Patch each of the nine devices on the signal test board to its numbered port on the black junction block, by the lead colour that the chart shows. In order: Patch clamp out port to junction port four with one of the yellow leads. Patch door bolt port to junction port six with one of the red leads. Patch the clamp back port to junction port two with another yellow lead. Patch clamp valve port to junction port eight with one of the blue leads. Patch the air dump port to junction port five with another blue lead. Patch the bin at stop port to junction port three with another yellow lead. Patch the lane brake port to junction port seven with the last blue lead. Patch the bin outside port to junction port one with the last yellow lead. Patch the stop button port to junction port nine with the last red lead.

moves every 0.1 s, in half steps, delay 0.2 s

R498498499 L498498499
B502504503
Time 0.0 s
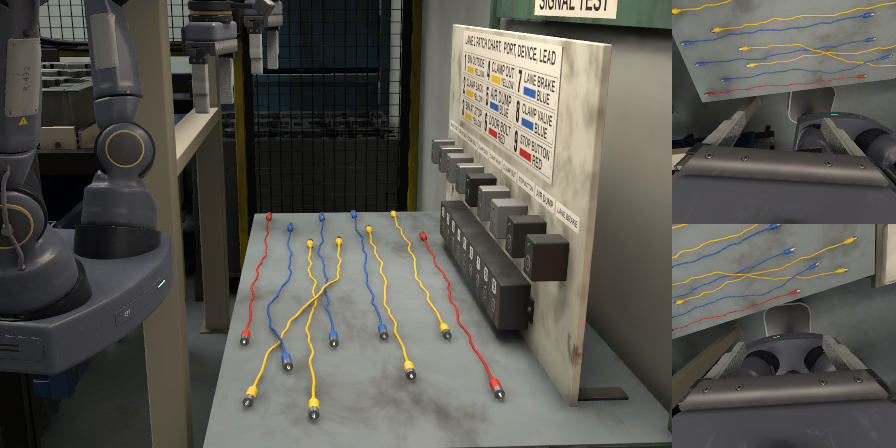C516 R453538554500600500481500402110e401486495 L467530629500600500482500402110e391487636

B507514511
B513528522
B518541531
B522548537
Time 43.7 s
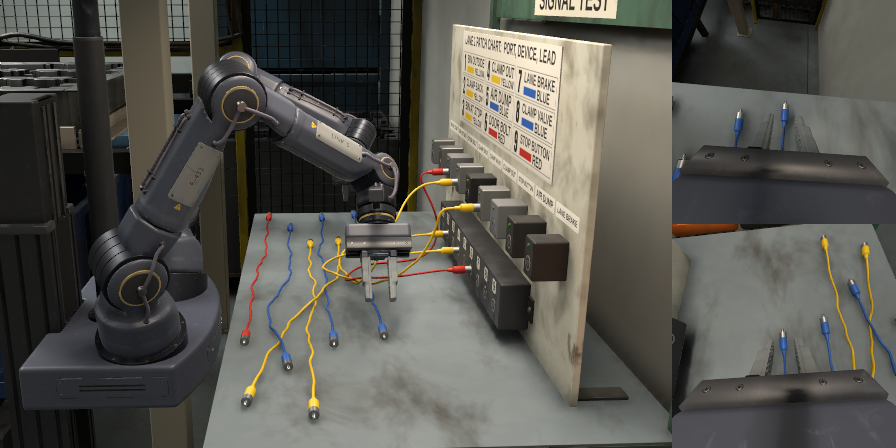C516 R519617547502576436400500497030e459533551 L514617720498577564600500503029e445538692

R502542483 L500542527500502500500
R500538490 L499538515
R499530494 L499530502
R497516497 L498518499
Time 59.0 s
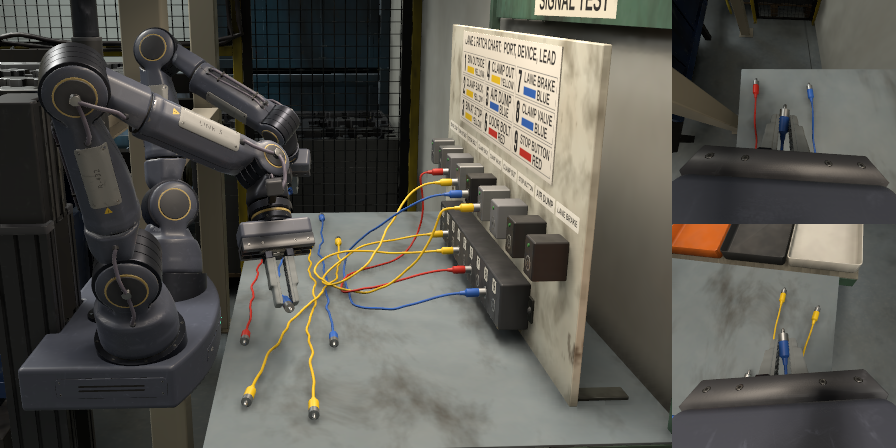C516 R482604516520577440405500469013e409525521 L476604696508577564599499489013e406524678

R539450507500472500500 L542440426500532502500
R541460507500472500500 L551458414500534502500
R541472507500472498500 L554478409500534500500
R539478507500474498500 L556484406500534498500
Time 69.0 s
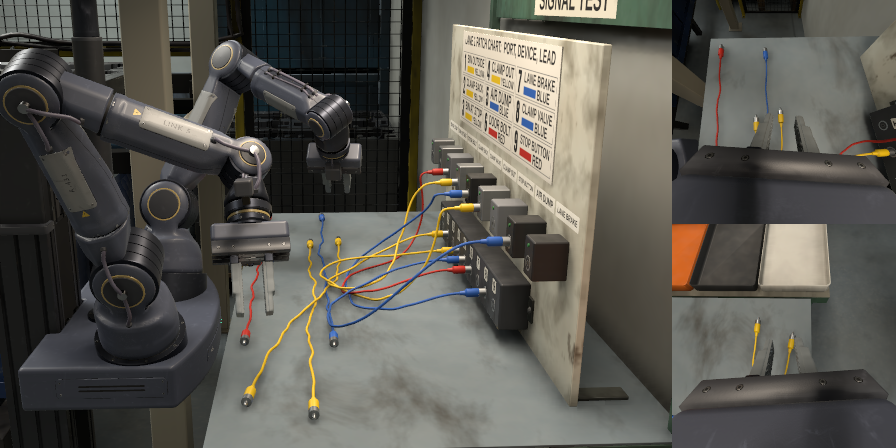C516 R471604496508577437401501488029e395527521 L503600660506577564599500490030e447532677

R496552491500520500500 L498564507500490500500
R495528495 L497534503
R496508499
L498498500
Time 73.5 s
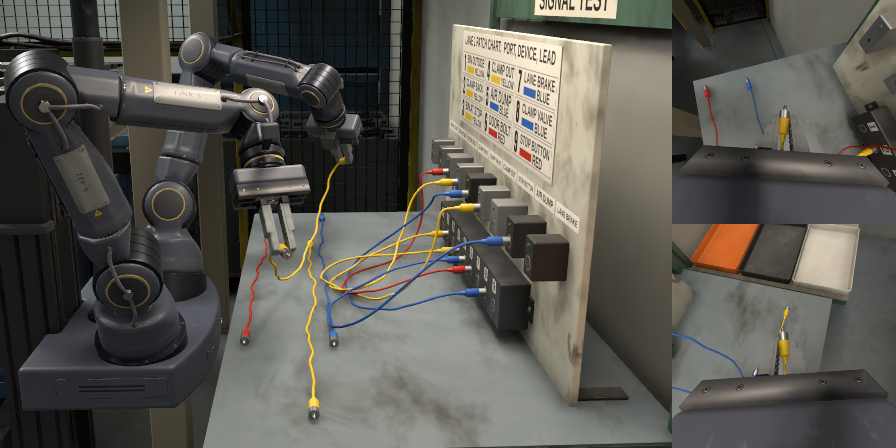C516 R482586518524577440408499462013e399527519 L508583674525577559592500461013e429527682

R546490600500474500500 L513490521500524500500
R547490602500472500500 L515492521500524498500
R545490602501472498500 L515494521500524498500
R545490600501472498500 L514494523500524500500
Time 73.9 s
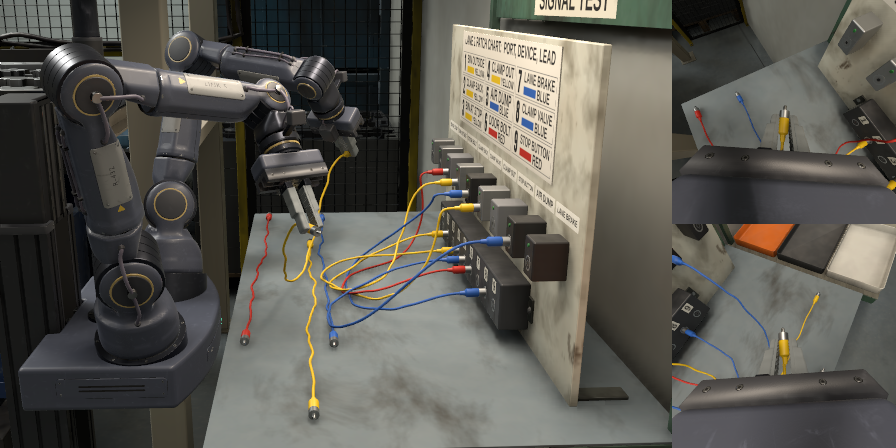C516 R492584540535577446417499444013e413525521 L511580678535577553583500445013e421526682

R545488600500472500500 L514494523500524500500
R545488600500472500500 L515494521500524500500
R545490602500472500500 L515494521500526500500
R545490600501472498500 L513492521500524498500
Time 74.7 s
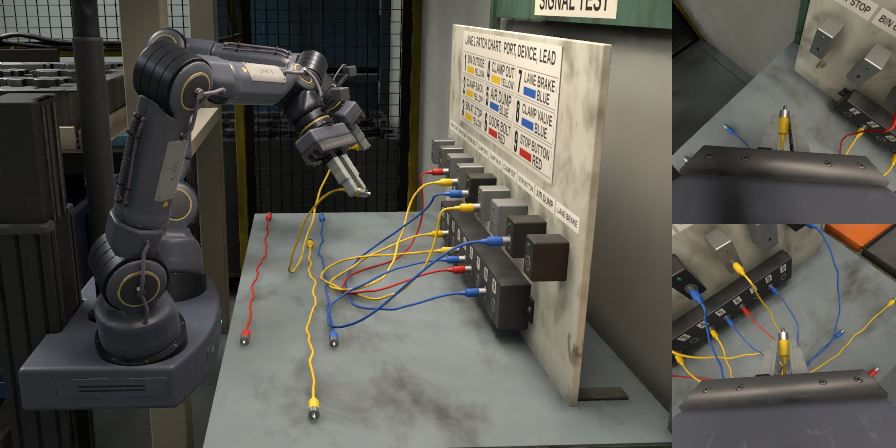C516 R512579584554577465446499416013e441525537 L519578688552577537558499419013e411525680

R544490597501472498500 L515494519501524498500
R545496600502470500500 L517496519502524500500
R545508594500470500500 L519500518500524500500
R545534584500472498500 L519500518500524500500
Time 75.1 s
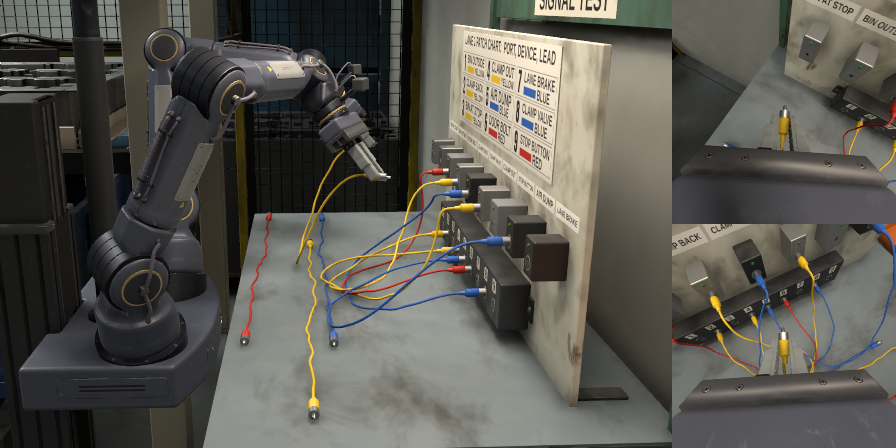C516 R523577607560577477465499406013e452529550 L523578693559576527542500409013e410525680

R541560568501472498500 L521500518500524500500
R531582544502476500500 L524504515500524500500
R524598521502480500500 L529510511500526500500
R518602506502486500500 L537520508500524500500
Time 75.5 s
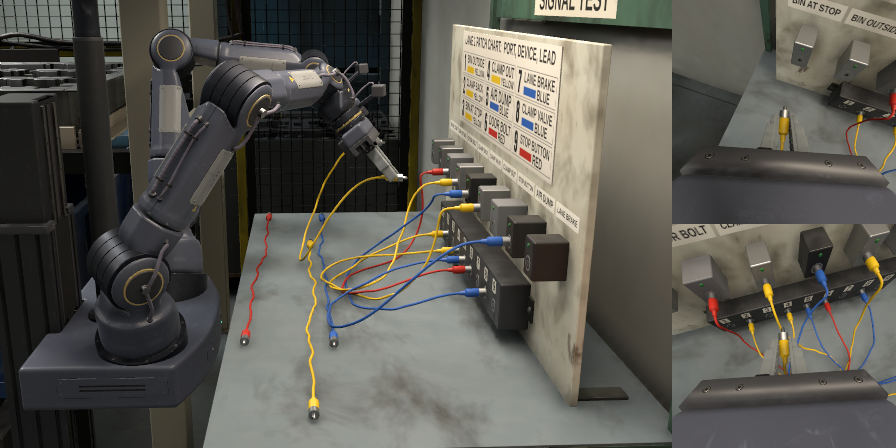C516 R532584625563577490486499401013e461535560 L527578697562577516526500403013e413525681

R520606499500488500500e535528500 L547528505500522500500
R533598498500488500500e542536502 L558526501502516500500
R547584499500490500500 L562518500501510498500
R555550497500494500500 L553508498
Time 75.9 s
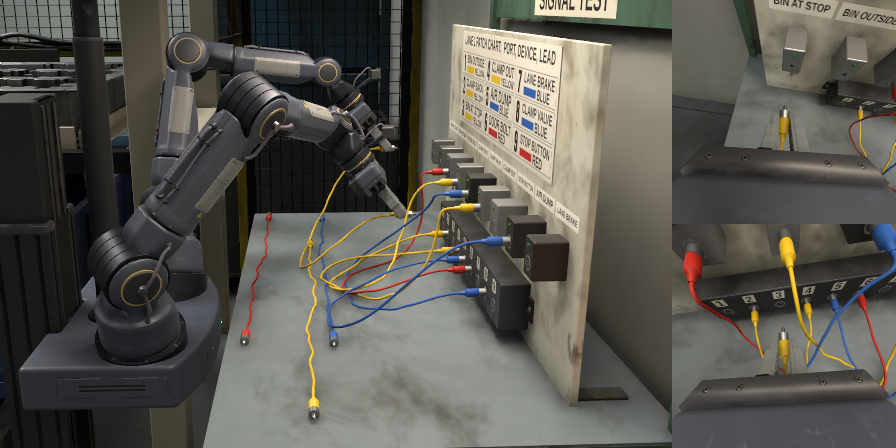C516 R537606629564577498498499400013e468540561 L535582700563577505508499400013e421527686

R551514498 L539500499
R531498499 L520496497500500500500
R510496498
hold
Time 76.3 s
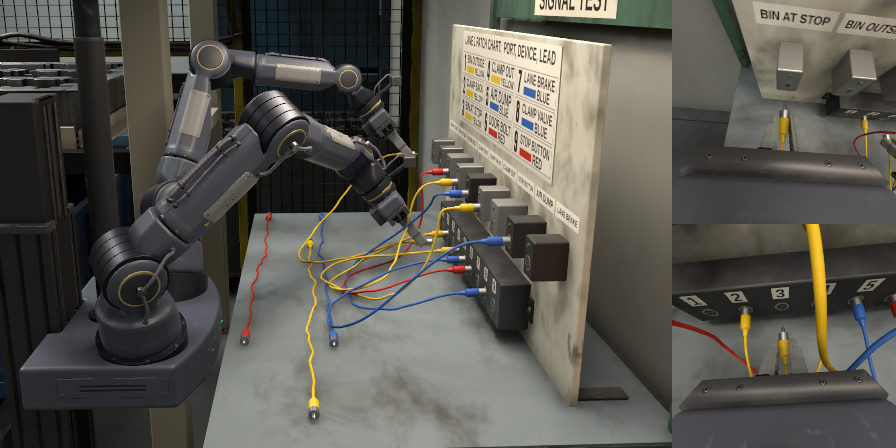C516 R549618629564577501503499400013e475547563 L547585700564577502503500400013e432532690

hold
hold
hold
R497500497 L497498497
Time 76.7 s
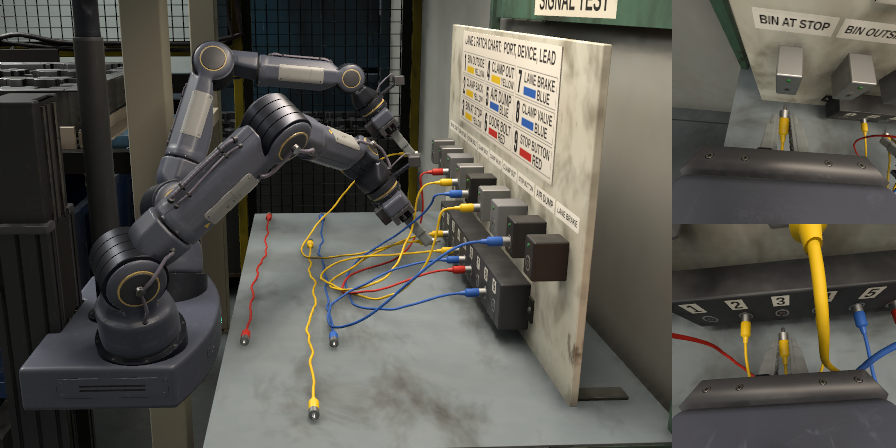C516 R550618629564577501503499400013e476548563 L548585700564577502503500400013e433532690

L497498495
R497498497
hold
hold
R518498498 L518496500
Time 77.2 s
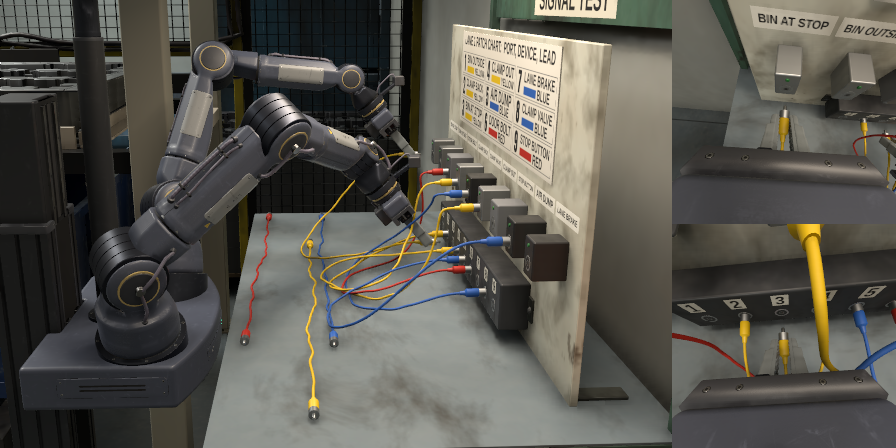C516 R550618629564577501502499400013e476548563 L548585699564577502504500400013e433532690

R537500499 L535496500
R539502499 L537498499
R527498500 L527498500
R520496499 L520496497
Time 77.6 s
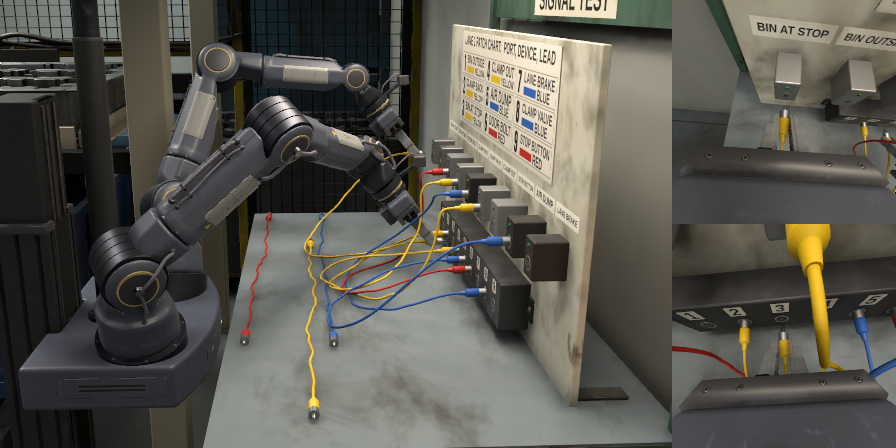C516 R554618629564577501502499400013e477550564 L552585700564577502503500400013e437534691

R522498499 L520496497e521514509
R522498499 L522496499
R525498500 L522496499
hold
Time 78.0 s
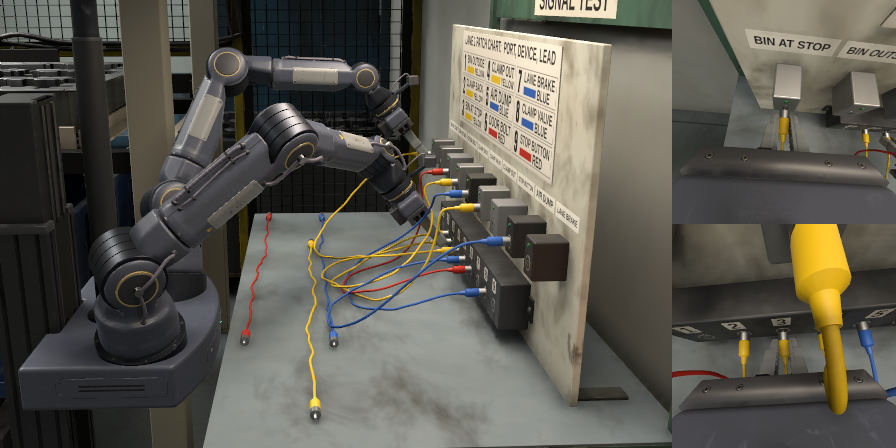C516 R558618629563577501502499400014e479552565 L556585700563578502504500400013e441536692

R514498499
R506498499 L501496498
R498498499 L493496498
R495498497 L491496498
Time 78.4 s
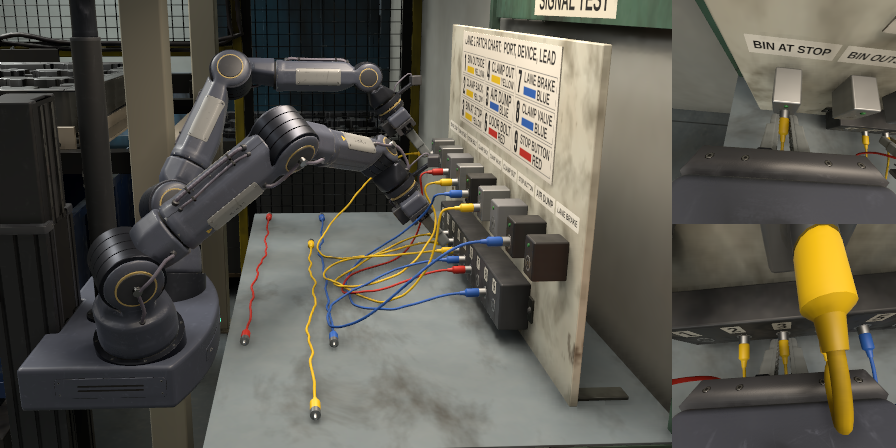C516 R559618629563578500502499400014e480553566 L557585700562578502503500400013e443537693

hold
hold
hold
R498498499500500500511 L493496498500500500511
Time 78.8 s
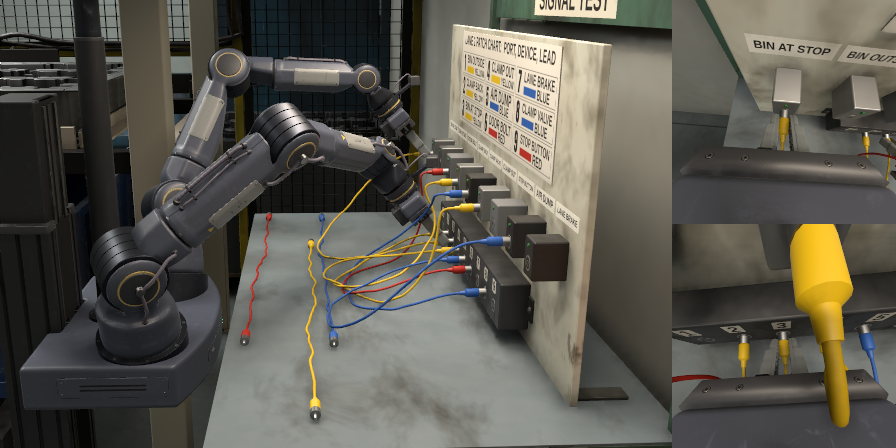C516 R559618629564577501503499400014e479552565 L557585700564577502503500400013e441536692

hold
hold
hold
R493496498 L493496498
R475486498 L479486497
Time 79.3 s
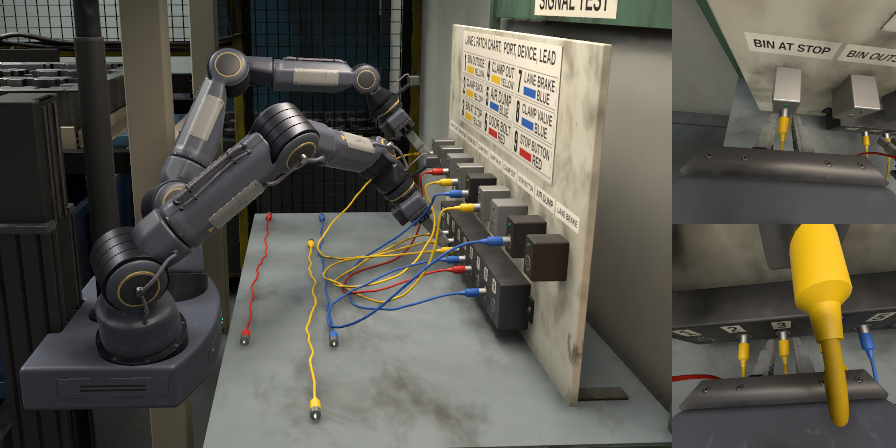C516 R558618629564577501503499400024e479552565 L557585700564577502504500400024e441536692

R450468498e479472482 L458474496
R435440493 L434462497500498500500
R435418487502500500504 L419460499500492500503
R442404483 L420468503500482500500
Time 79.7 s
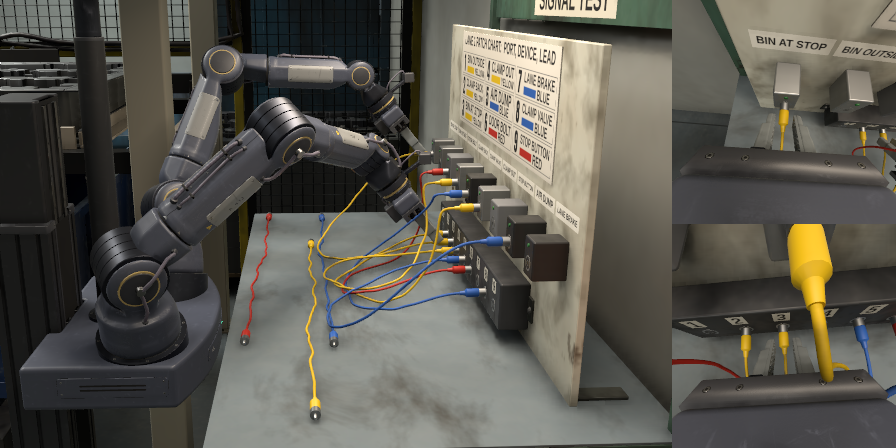C516 R553615629564577501503499400025e476548563 L552583700564577502504500400024e436534691

R452402481500500500505 L431482504500472500505
R455400476498502500500 L442492506500468500500
R455404466500508500500 L448498508500468500500
R451416448500518500500e457470467 L452500507500468500500
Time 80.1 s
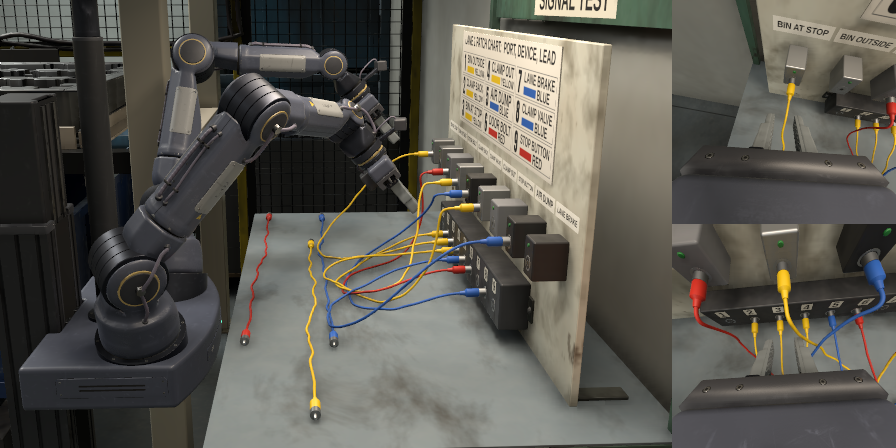C516 R541596626565576502503500400029e466538556 L536576700564576510516500401029e421527685

R448436430500528500500 L456502506500468502500
R452460421500536500500 L458504506500466502500
R456482418500540500500 L461504507500466500500
R460498419500540500500 L461504507500468500500
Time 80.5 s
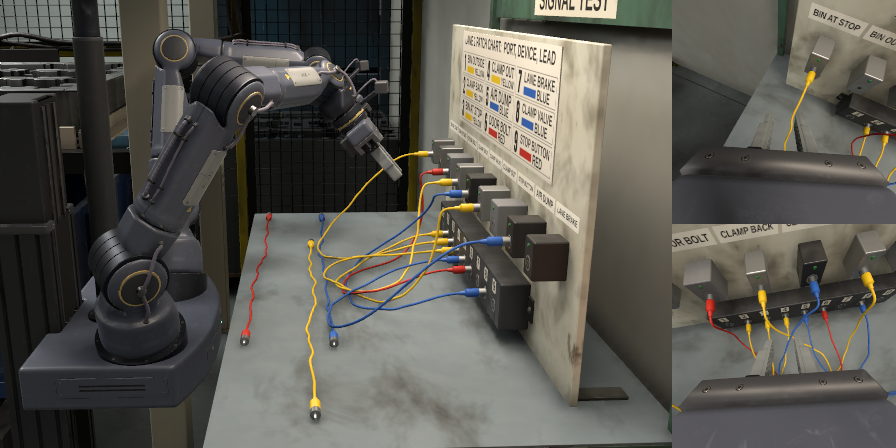C516 R531579615564576494491500400030e457531549 L526577702559577525539500408029e413525681

R464506418500538500500 L461504507500468500500
R464510418498540500500 L460504505500468500500
R464510420499540502500 L461504507500468500500
R465508422500538502500 L461504507500468502500
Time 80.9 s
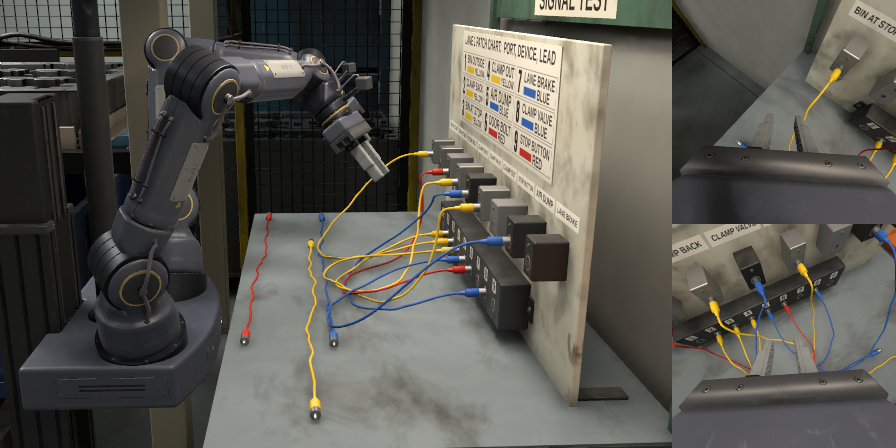C516 R522577598560576477463501407030e448527544 L518578704551577539561499421029e410524680

R465508422500538500500 L461504507500468502500
R464510420500540500500 L459506508500466500500
R464510420500540500500 L459508508500466500500
R464508420500540500500 L461510507500468500500
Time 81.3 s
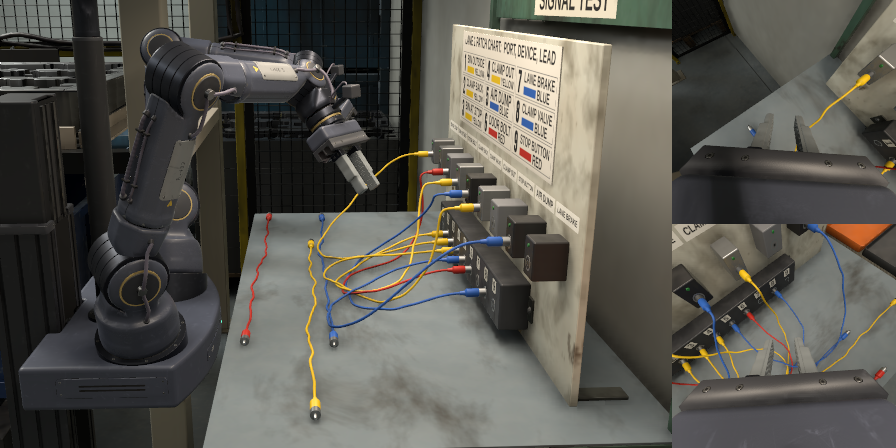C516 R515579581551577460438500421030e443525539 L510579706540577550578500437029e408524679

R463510422500540500500 L463514507500468500500
R465512422500540500500 L463520509500466502500
R465518424498538500500 L465528508500466502500
R469528429500538500500 L467538510500468500500
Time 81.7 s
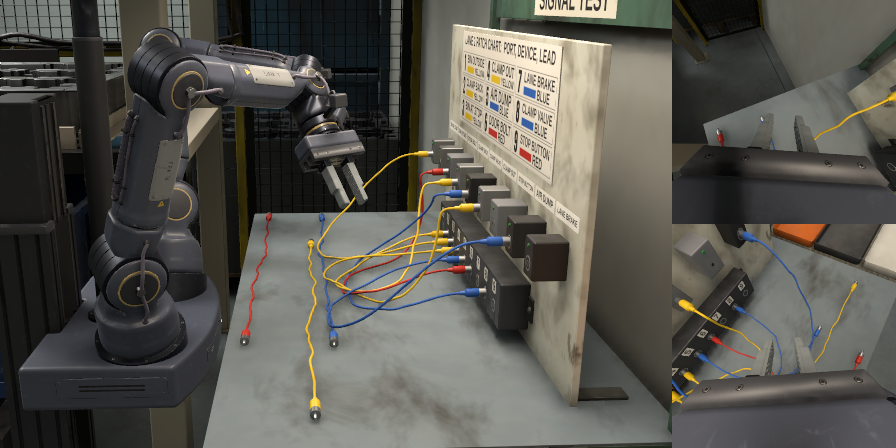C516 R508581565537577448418501443030e438524535 L501582708527577558591499458029e408524679

R469542431500540500500 L470552511500468500500
R473564441500538500500 L478570511500472500500
R481584453500534500500e530508497 L486584510500476500500
R490598467500528500500 L492590510500478500500
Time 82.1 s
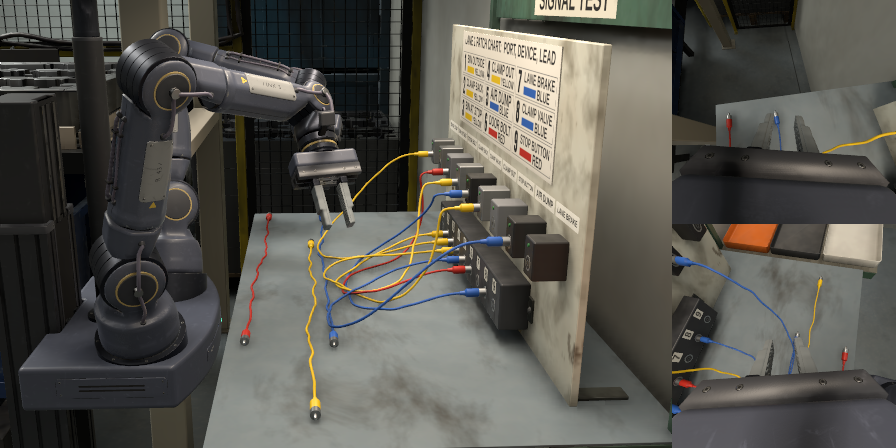C516 R501588549520577439405501469030e435524532 L495590710512577563598500482029e413525681

R495604481500522500500 L496590509500482500500
R497588488500518500500 L498576507500486500500
R496564493500512500500 L497554505500490500500
R497536497502506500500 L497528503
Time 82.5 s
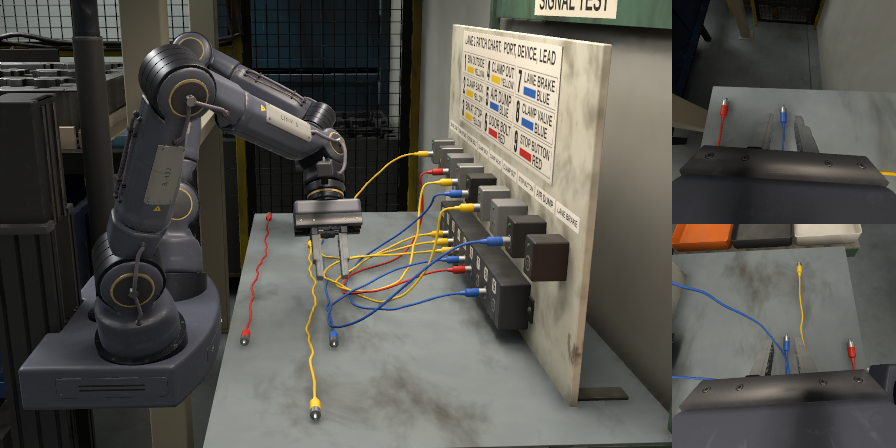C516 R499608541507576436400501491030e444527533 L493609713501577564600500498029e424527685

hold
R498498499500500500500 L498498499500500500500
hold
R501498496 L500502500
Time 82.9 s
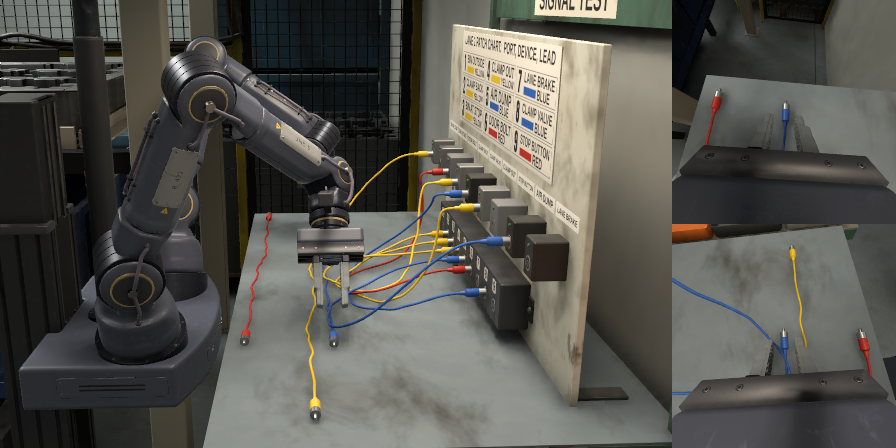C516 R499617540503577436400501497030e449529534 L493617713498577564600500503029e429529687

R500498475 L501514514500498500500
R501500452 L503530528500496500500e521516520
R501508442 L504540532500494500500
R502516448 L502544526
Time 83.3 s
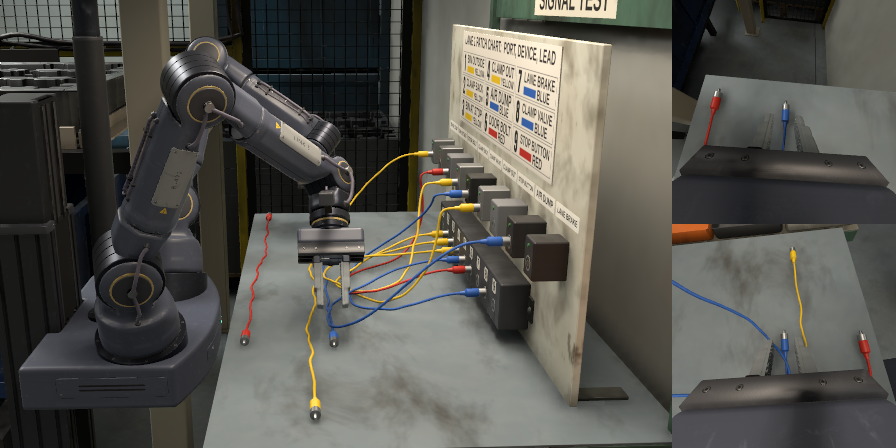C516 R499617538502576435400500496030e448529534 L493618715498577564600500503029e430530688

R500534467 L501540514500498498500
R499550488 L499532504
R498548499 L498518500
R499538502
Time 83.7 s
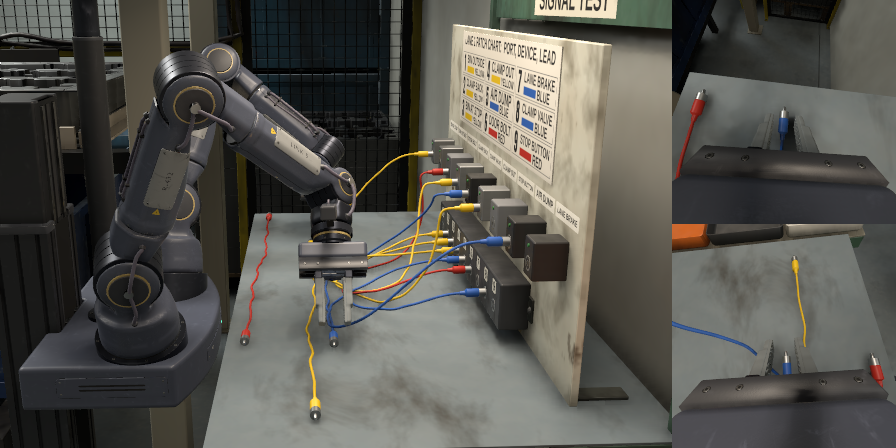C516 R500621528502576435400500497030e447529530 L494627720496577564600500507029e436534692

R497520515502500500500
R496508528
R498500533
R497500532
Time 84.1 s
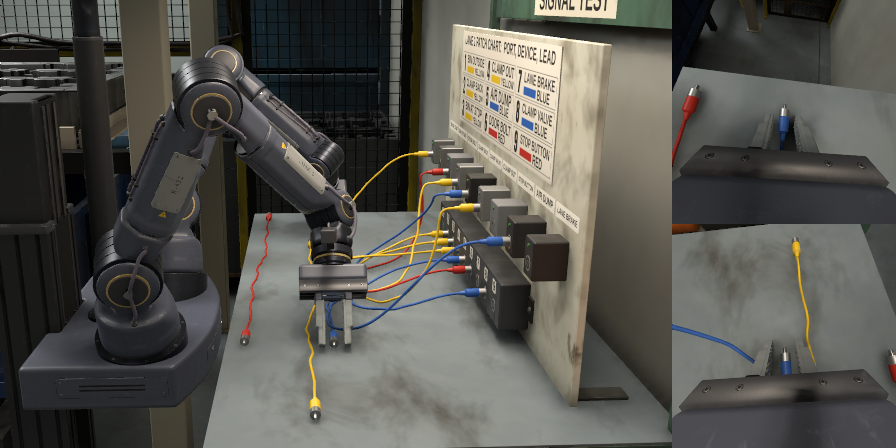C516 R500630529502576436400500497030e453531532 L494630720496577564600500507029e437534692

R498500519
R498500507
hold
R498500500500500500471 L500498498500500500471
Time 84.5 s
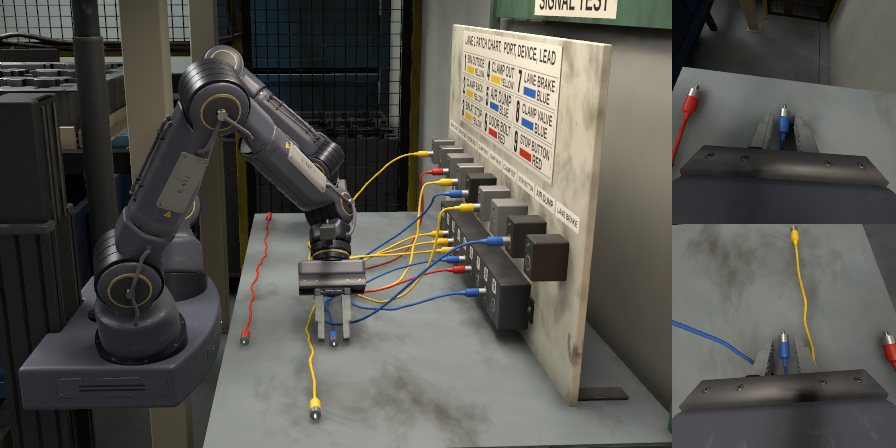C516 R499630535502577436400500497030e455532535 L494630720496577564600500507029e437534692

hold
hold
L498498500
hold
hold
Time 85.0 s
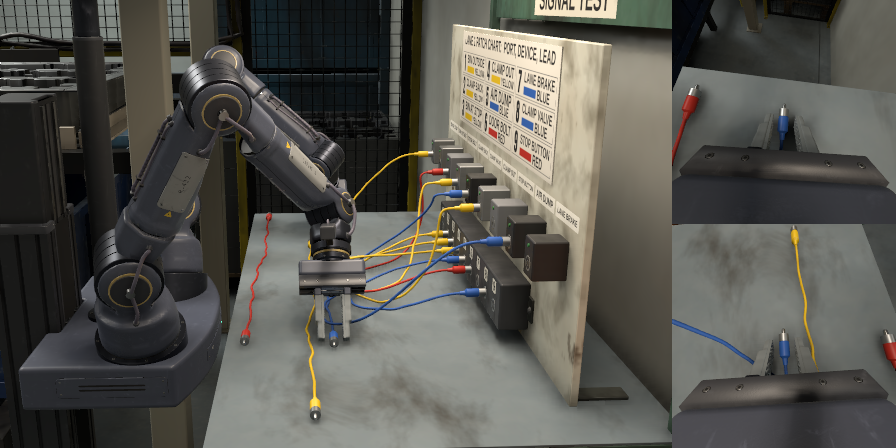C516 R499630536502576436400500497030e455532535 L494630720496577564600500507026e437534692

hold
hold
hold
hold
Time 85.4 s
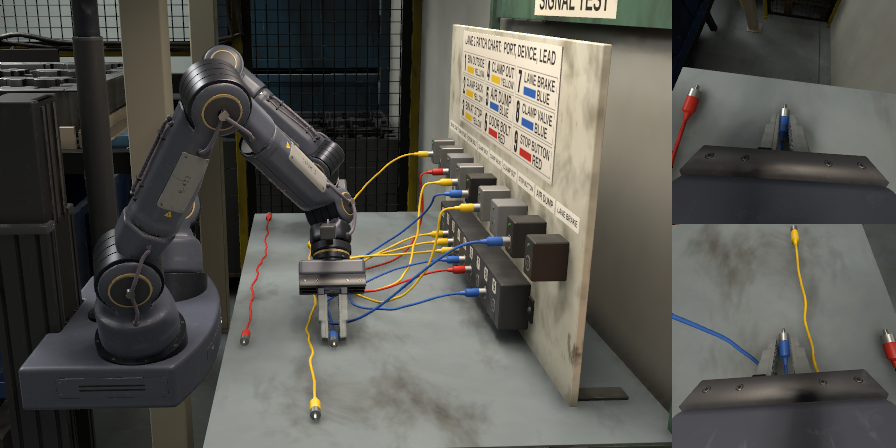C516 R499630536502577436400500497014e455532535 L494630720496577564600500507013e437534692

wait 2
R498472499500496500500 L498470499500504500500
R498440499500492500500 L500440498500508500500
R498410500500488500500 L497410497502512500500
R500394500500484500500 L499394496502516500500
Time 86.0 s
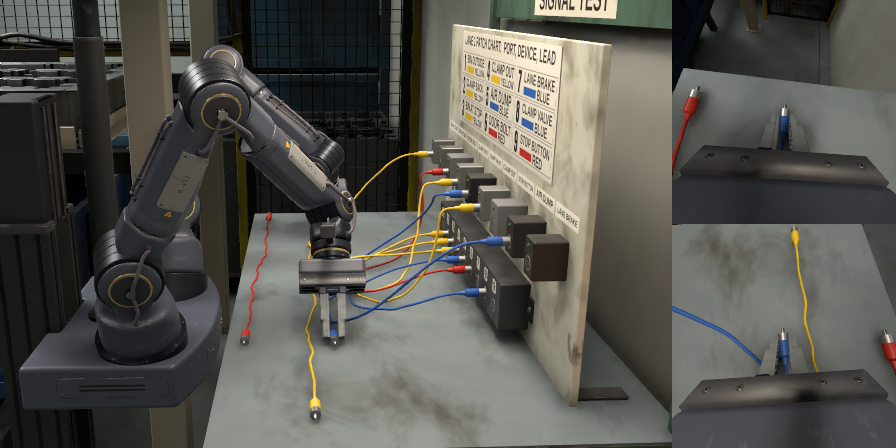C516 R500628536503576436400500495013e453531535 L494628720496577564600500505013e435534692

R501386498500482500500 L500386492500518500500
R504390493498480500500 L503388485500518500500
R511406487498476500500 L506398466500522500500
R516424480500472500500 L513410443500526500500
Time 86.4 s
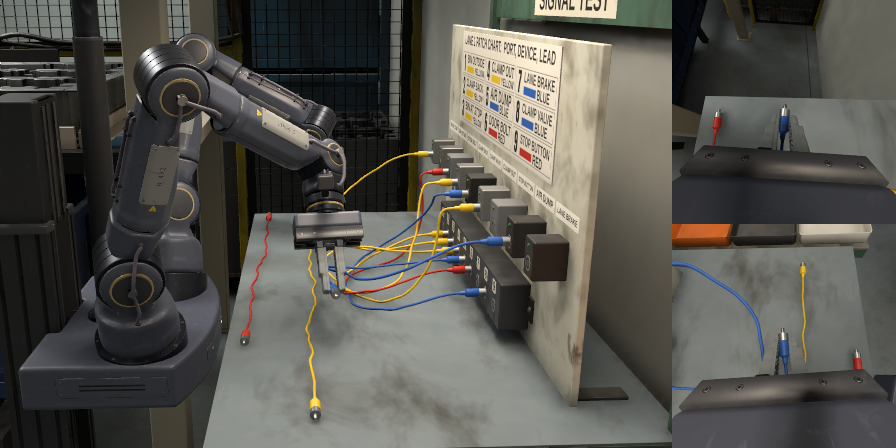C516 R500606536510577437401500484013e438526530 L494606719504577564600500494013e422527685

R519446477500472500500 L518432422500526500500
R519462477498474499500 L523456406500526500500
R519472477498476499500 L527476397500526500500
R519476477500476500500 L527486391500526500500
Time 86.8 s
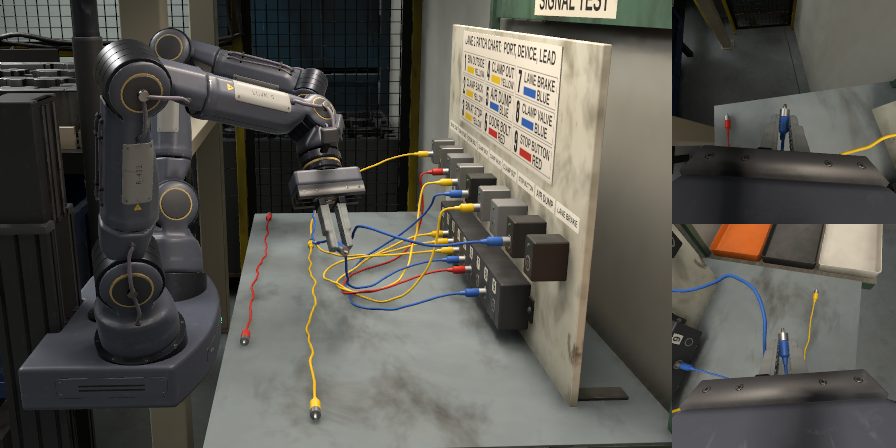C516 R503589532522577440406500465013e427524526 L497587708516577562597500476013e412525681

R521480475500478500500 L528490393500526500500
R521484475500476500500 L529490390500526500500
R521488475500476500500 L527492391500526500500
R521490475500476498500 L527492389500526500500
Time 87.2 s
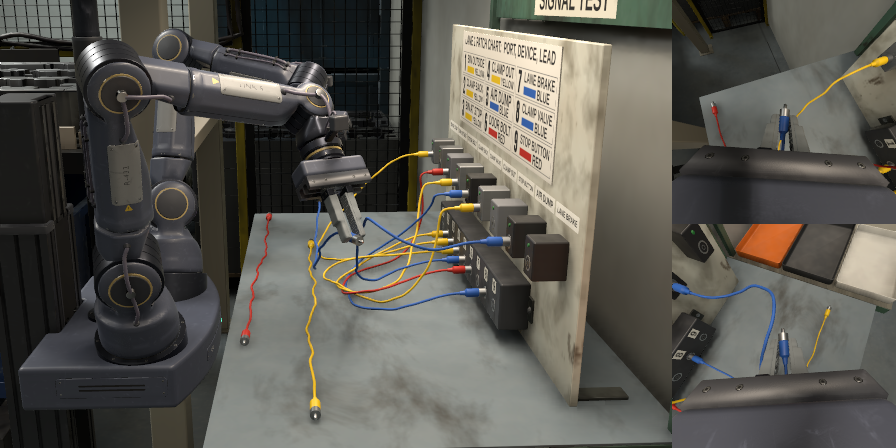C516 R508584527533577445414500449013e421524523 L503583685527577558591500457013e417525682

R521490475500476498500 L527492389500526500500e565512497
R518490473500476500500 L527492391498526500500e568514492
R521492475502476500500 L528492393498526500500e568512484
R521492475502476500500 L527490389500526498500e570512473
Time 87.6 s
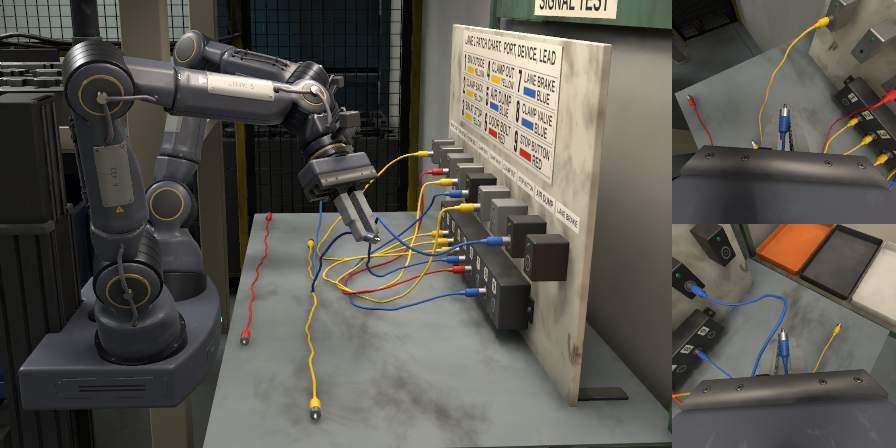C516 R513582522542576451425500434013e416524522 L510582661538577552581500441013e429527681

R521492475500478500500 L527490391500526498500
R521492475500478500500 L527490391500526500500
R521492475500476498500 L529492388500528500500
R521492475500476498500 L529492388500528498500
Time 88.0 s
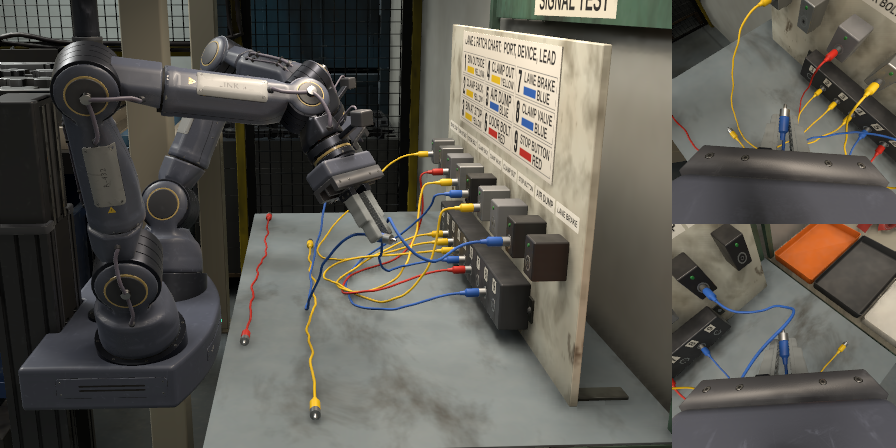C516 R518581516550577460437500422013e413525522 L516580637547577544568500427013e444530676

R521490475500476500500 L527490389500526498500e556522443
R521492475500476500500 L528490393500526498500
R523492476500476500500 L529492388500528500500
R522494478500476500500 L528492393500526500500
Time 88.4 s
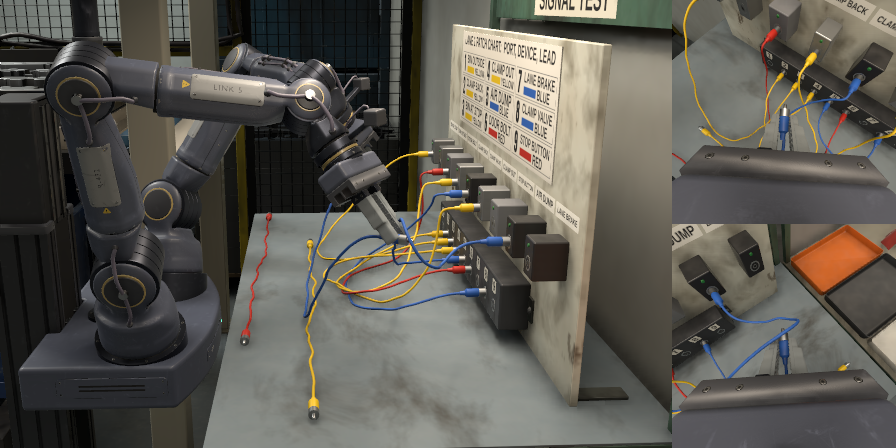C516 R523579510556577469452500412013e412525522 L523578613555577534552500415013e457533664

R524496478500476500500 L528496393500528498500
R524496478500478500500 L528506395498528499500e534532434
R524496480500478498500 L529530405498528499500e534536445
R526498479500476498500 L530558419500528498500e533538457
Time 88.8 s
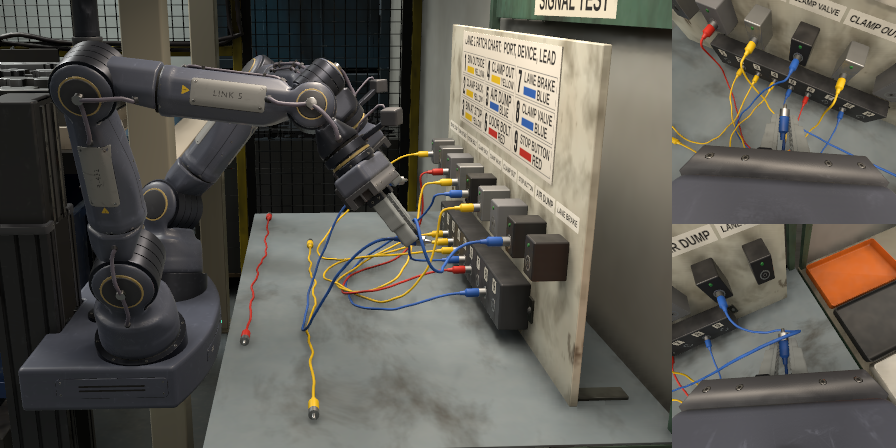C516 R528579505561577480469500405013e414524522 L529577589560577522534501406013e465538648

R529504483500476500500 L524580447500524498500e531534482
R534508486500476500500 L522600470498518500500e533534500
R541520492498476500500 L519606491498514500500e532532513
R547526497500478498500 L519606502500514500500e532534513
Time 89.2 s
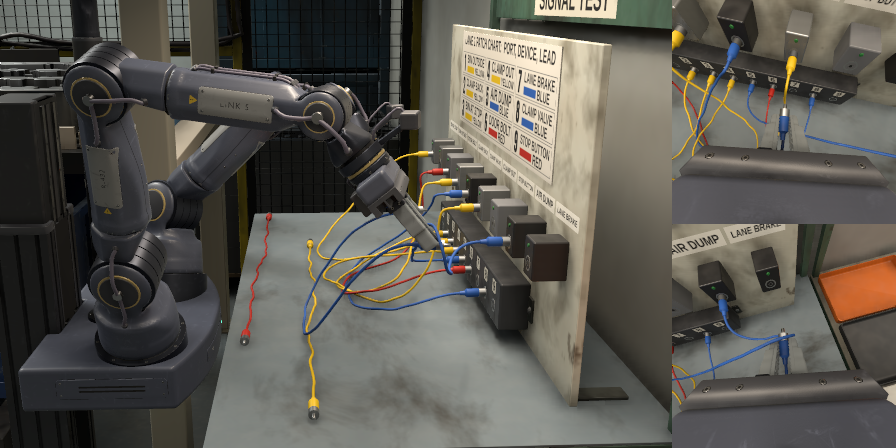C516 R534579500564577491485500401013e420525521 L535588571563577510515501401013e472546639

R556524503500484498500 L532600505500512500500e533540509
R559516504500490500500 L546584503500510500500
R552508504 L554550503
R538500503 L555518505
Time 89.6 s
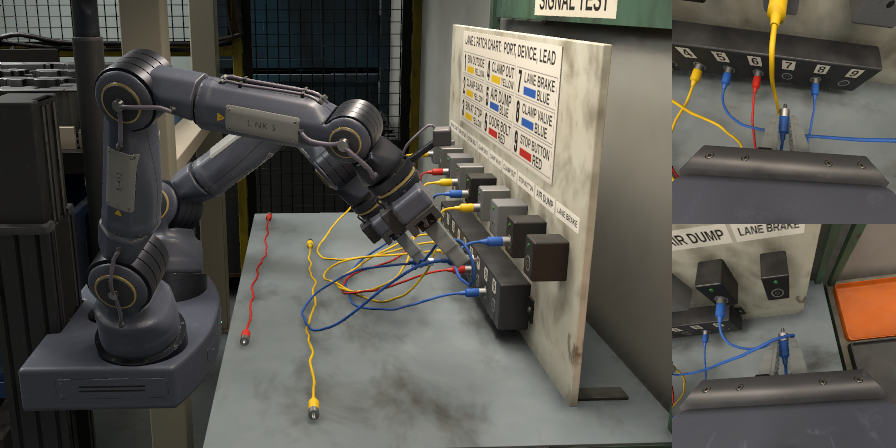C516 R545584499564576501501500400013e432527520 L541611570564577504506500400013e479554641

R517496504 L532500505
R505496503
L498496500
hold
